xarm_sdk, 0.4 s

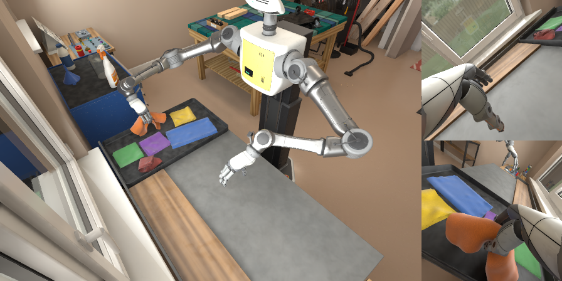R 644 -380 100, -9 0 -100, -4 100 0, 16, tips 16 33 135, 25 64 135, 6 65 136, -11 59 132. L 537 306 152, 17 -3 -98, -97 16 -17, 98, tips 9 6 134, 25 -109 135, 7 -108 135, -11 -109 131. Base. Camera 952 810 1061, -37 -59 -72, -80 59 -7
right.set_servo_cartesian([644.0, -380.4, 99.8, 180.0, -5.3, -177.5])
right.set_gripper_position(130)
right.move_thumb(15.5, 32.6, 134.9)
right.move_index(25.3, 64.5, 135.5)
right.move_middle(6.4, 64.7, 135.9)
right.move_ring(-11.1, 58.8, 131.6)
left.set_servo_cartesian([537.4, 306.0, 152.5, -170.0, -0.1, -99.2])
left.set_gripper_position(806)
left.move_thumb(9.3, 6.1, 134.0)
left.move_index(25.1, -108.5, 135.1)
left.move_middle(6.7, -108.4, 135.2)
left.move_ring(-11.4, -109.2, 131.2)
base.move(0.0, 0.0, 0.0)

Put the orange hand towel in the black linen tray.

right.set_servo_cartesian([657.4, -382.9, 88.6, 180.0, -2.3, -177.1])
right.set_gripper_position(9)
right.move_thumb(15.8, 35.7, 134.3)
right.move_index(24.7, 62.7, 134.9)
right.move_middle(6.4, 63.4, 135.5)
right.move_ring(-11.1, 58.1, 131.4)
left.set_servo_cartesian([537.4, 306.0, 152.5, -169.9, -0.1, -99.2])
left.set_gripper_position(808)
left.move_thumb(9.6, 6.3, 133.9)
left.move_index(25.1, -109.1, 135.6)
left.move_ring(-11.3, -109.7, 131.3)
base.move(0.2, -0.2, 0.0)
